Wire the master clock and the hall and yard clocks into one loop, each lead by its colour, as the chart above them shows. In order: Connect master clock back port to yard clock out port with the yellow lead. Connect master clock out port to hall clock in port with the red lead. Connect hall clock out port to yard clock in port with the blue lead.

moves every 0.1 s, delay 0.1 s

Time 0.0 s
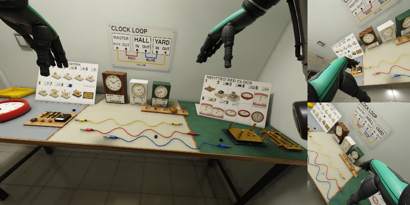C528 R555506343500600500466500594096t515488623i521606624m504606625r487607622l472604602e604527293 L436518325500600500534500406096t515512623i521394624m504394625r487393622l472396602e410531255 E479514

hold
R500497499 L500497499
R501492498e500493498 L501491498e502493498
R501485498501500500500e501485495 L501484498501500500500e504486497
R501478497e502478493 L501477497e506481496
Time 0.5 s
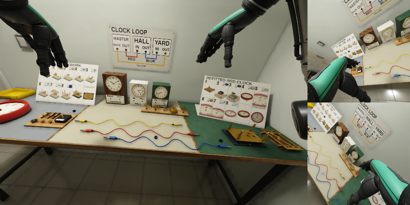C527 R555506344500600501466499594096t515488623i521606624m504606625r487607622l472604602e603527294 L436518326500600500534500406096t515512623i521394624m504394625r487393622l472396602e410531255 E479514

R501475497e499476495 L501475497e509480498
R500473498e498474495 L500474499e510478498
R500476500e499475495 L500476500e508478497
R500481501e501479494 L500481501e506481496
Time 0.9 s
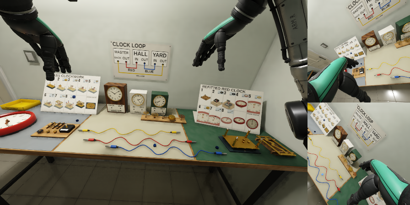C524 R553506348500600501466499594096t515488623i521606624m504606625r487607622l472604602e600527297 L434518330500600501534501406096t515512623i521394624m504394625r487393622l472396602e412533260 E479514

R500482500e501480495 L500482500e505482496
R500481500e501480495 L500481500e505482496
R500483500e501482495 L500484500e505483496
R500480500e501479495 L500481500e506481496
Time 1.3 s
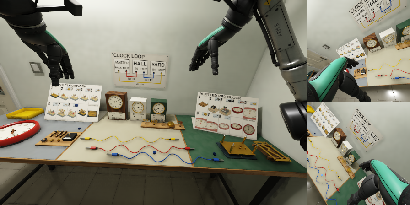C522 R551508353500600501465499594096t515488623i521606624m504606625r487607622l472604602e599528300 L432520335500600500535500406096t515512623i521394624m504394625r487393622l472396602e412535262 E479514

R499478500e501476494 L500478500e506478496
R499480500e501478495 L500479500e505479496
R500482500e500480496 L499482500e505481497
R500482501e501480496 L499482501e505482497
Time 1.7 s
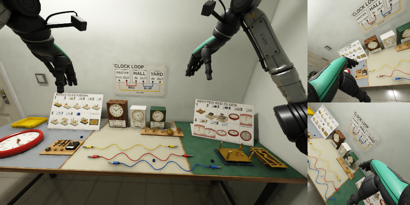C520 R549510357500600501465499594096t515488623i521606624m504606625r487607622l472604602e597529302 L430522339500600500535500406096t515512623i521394624m504394625r487393622l472396602e413536265 E479514

R500481501e501478495 L500481501e505481497
R500482500e501480496 L501483500e505482498
R500481500e500479497 L500482500e506482498
R499480501e500477496 L499480501e507480498
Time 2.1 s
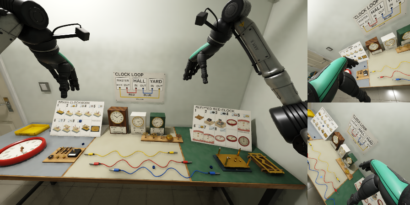C519 R548512361500600501465499594096t515488623i521606624m504606625r487607622l472604602e596530304 L429524342500600500535500406096t515512623i521394624m504394625r487393622l472396602e414538267 E479514

R499482501e502477496 L499482501e506481498
R499487501499500500500e503482496 L500488501e504487499
R500493501e502490497 L500494501499500500500e505495500
R500499501
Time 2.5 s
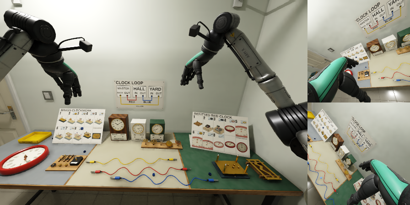C517 R546516364500600500465500594096t515488623i521606624m504606625r487607622l472604602e595532306 L428528346500600500535500406096t515512623i521394624m504394625r487393622l472396602e415542270 E479514

hold
L500499500
hold
hold
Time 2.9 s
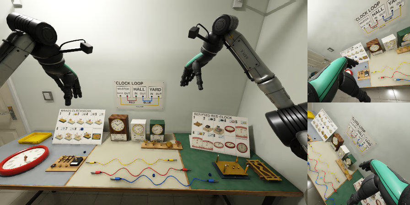C517 R546516364500600500465500594096t515488623i521606624m504606625r487607622l472604602e595532305 L428528346500600499535499406096t515512623i521394624m504394625r487393622l472396602e416542269 E479514

hold
R498500500500500502500
R494501501499499504500
R490502502498497507500
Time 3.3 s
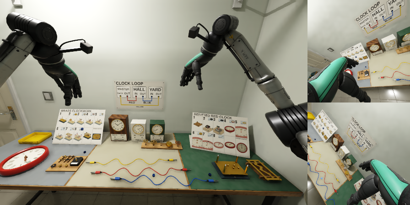C517 R545516364497600500465499594096t515488623i521606624m504606625r487607622l472604602e595532306 L428528346500600499535500406096t515512623i521394624m504394625r487393622l472396602e416542270 E479514

R486502501497496511500
R483503501497496514500
R480502500495496517500
R476500499493496521500e504509499
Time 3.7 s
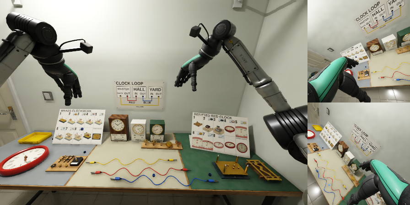C517 R538517365479598494459497591096t515488623i521606624m504606625r487607622l472604602e595535306 L428528346500600499535500406096t515512623i521394624m504394625r487393622l472396602e416542270 E479514

R474497498492496525500e505510498
R474492497490496528500e506511498
R476489496487496532500
R478480496484497535500
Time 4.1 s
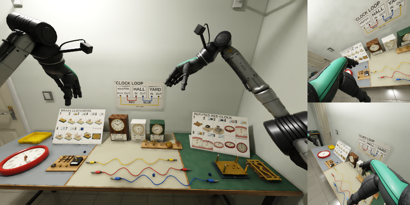C517 R525514363444580479456493589096t515488623i521606624m504606625r487607622l472604602e597540306 L428528346500600500535500406096t515512623i521394624m504394625r487393622l472396602e416542270 E479514

R484475498481498538500
R491468500478499541500e507517496
R500462504474500543500e508516495
R511457508471499545500e507517495
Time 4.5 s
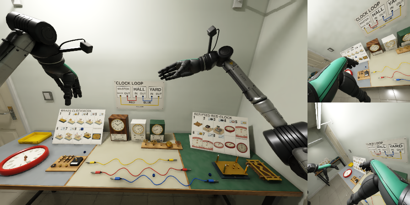C517 R519499362413528460457496590096t515488623i521606624m504606625r487607622l472604602e599547305 L428528346500600499535500406096t515512623i521394624m504394625r487393622l472396602e416542270 E479514

R522456514468499546500e506519495
R531456520465498547500e506518494
R537461525462495548500e504518495
R540469530459492548500e501520496
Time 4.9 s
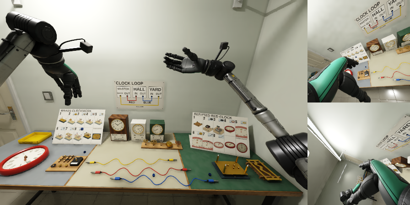C517 R531479370422450463452511587096t515488623i521606624m504606625r487607622l472604602e601554303 L428528346500600499535500406096t515512623i521394624m504394625r487393622l472396602e416542270 E479514

R539479534456488548500e499520497
R532492537453483549500e496520499
R520508541450478548500e492521501
R504526542446473548500e487524503
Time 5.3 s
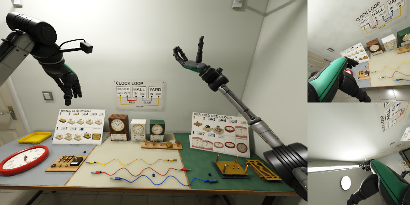C517 R547472387481402505423518561096t515488623i521606624m504606625r487607622l472604602e600562302 L428528346500600499535500406096t515512623i521394624m504394625r487393622l472396602e416542270 E479514

R484544541442469546500
R464561536439466544500
R448573526438466540500
R439581515438469536500
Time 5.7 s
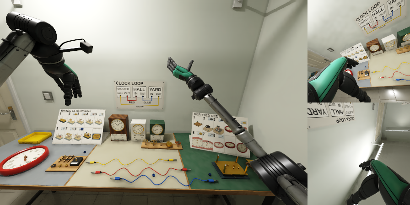C517 R536497405514442580401491511096t515488623i521606624m504606625r487607622l472604602e593572304 L428528346500600499535500406096t515512623i521394624m504394625r487393622l472396602e416542270 E479514

R437586504437474532500e481514505
R442586496439480527500e484508505
R452582490442488522500e486504505
R464575488446495518500e487501505
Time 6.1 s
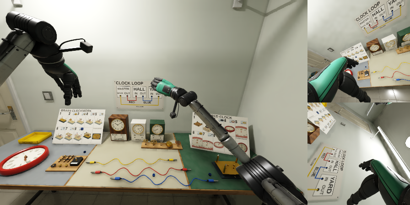C517 R512537405494528596411456507096t515488623i521606624m504606625r487607622l472604602e585576306 L428528346500600499535500406096t515512623i521394624m504394625r487393622l472396602e416542270 E479514

R476568488451502515500e490498505
R486561490456507511500e491497505
R494555491461512509500e492496505
R500548493465515507500e493495505
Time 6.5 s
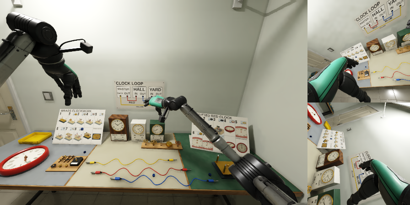C517 R504566400490579561422456544096t515488623i521606624m504606625r487607622l472604602e581576308 L428528346500600499535500406096t515512623i521394624m504394625r487393622l472396602e416542270 E479514

R504542494469517505500e494494505
R508536495473518503500e494494505
R510531495477519502500e495495504
R510526496481518501500e496495504
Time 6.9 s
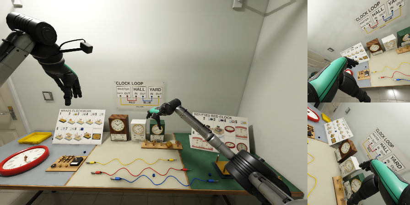C517 R508584396497597523442479579096t515488623i521606624m504606625r487607622l472604602e579574310 L428528346500600499535500406096t515512623i521394624m504394625r487393622l472396602e416542270 E479514

R510522496484517501500e496495504
R510517497487515500500e497496503
R509514497489513500500e497496502
R508511497492511499500e497497502
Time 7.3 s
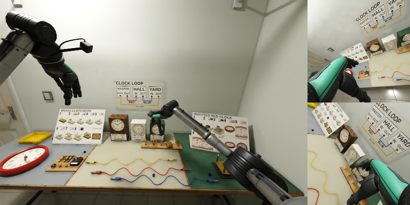C517 R512591394499600506459494591096t515488623i521606624m504606625r487607622l472604602e578572311 L428528346500600499535499406096t515512623i521394624m504394625r487393622l472396602e416542270 E479514

R506507498494509499500e498497501
R504505499496506500500
hold
hold
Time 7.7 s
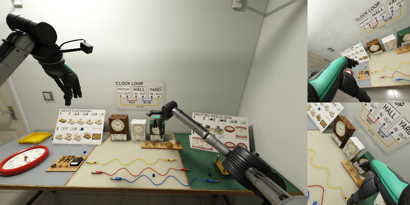C517 R514593393500600500468500595096t515488623i521606624m504606625r487607622l472604602e577572311 L428528346500600499535500406096t515512623i521394624m504394625r487393622l472396602e416542270 E479514

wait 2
Li499500500m500513500r500505501
Li496500500m500539491r500528499l501515506
Li495500500m501557468r501560478l505546502
Li495500500m502548453r502560452l507564478
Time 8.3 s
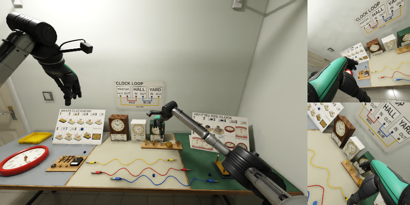C517 R514593393500600500467500595096t515488623i521606624m504606625r487607622l472604602e577572311 L428528346500600499535500406084t515512623i518394624m504432616r486424620l473413609e416542270 E479514

Lm502524459r503536447l506549454
Lm501506478r502509465l503521458
Ll500500478
Ll500499493
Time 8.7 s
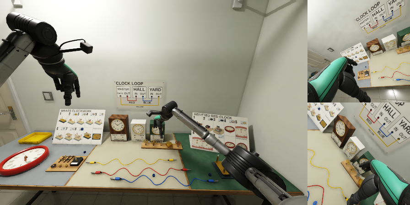C517 R514593393500600500467500595096t515488623i521606624m504606625r487607622l472604602e577572311 L428528346500600499535500406072t515512623i515395624m506456575r490460567l478462563e416542270 E479514

Lm500500499r500500499l500499497 E503504
Ll501500498 E518524
E540554
Ll501500499 E561583
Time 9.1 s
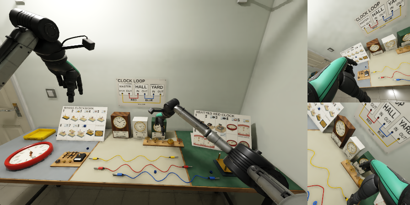C522 R523592393500600500473500596096t515488623i521606624m504606625r487607622l472604602e582570307 L435526350500600499529500404072t515512623i515395624m506456574r490460566l478461560e419540275 E483519

E571596
E565588
E545560
hold
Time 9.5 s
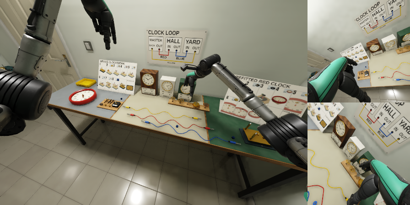C543 R567583383500600500499500600096t515488623i521606624m504606625r487607622l472604602e601561285 L470517366500600500503500400072t515512623i515395624m506456574r490460566l479461560e435531298 E498540

hold
hold
hold
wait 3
B502501498
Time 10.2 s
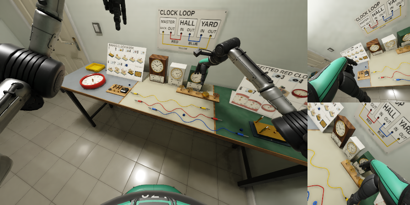C545 R572582382500600500503500600096t515488623i521606624m504606625r487607622l472604602e603560283 L475516367500600500499500400072t515512623i515395624m506456574r490460566l479461560e437530300 E500542

B506502494
B512504488
B518506483
B523508479
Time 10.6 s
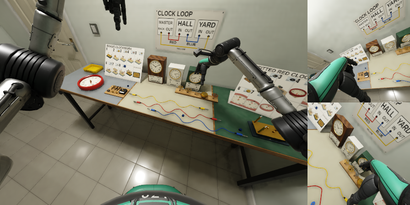C545 R572582382500600501503499600096t515488623i521606624m504606625r487607622l472604602e602560283 L475516367500600500499500400072t515512623i515395624m506456574r490460566l479461560e437530301 E500542

B528510475
B531511470
B534511467
R500500500 B537512465
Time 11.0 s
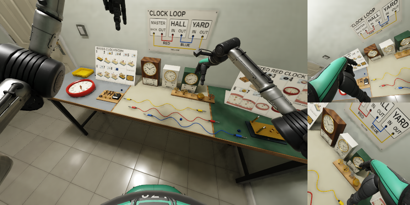C545 R572582382500600500503500600096t515488623i521606624m504606625r487607622l472604602e603560283 L475517367500600500500500400072t515512623i515395624m506456574r490460566l479461560e437530301 E500542

B539513464
B539513463
B539513463
B538513464
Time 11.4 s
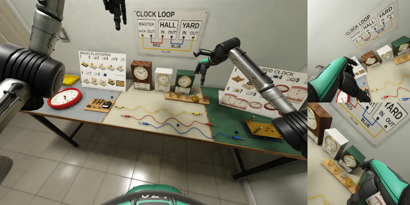C545 R572582382500600500503500600096t515488623i521606624m504606625r487607622l472604602e603560282 L475517367500600499500499400072t515512623i515395624m506456574r490460566l479461560e437530300 E500542

B536512466
B533511469
B529510472
B525508476
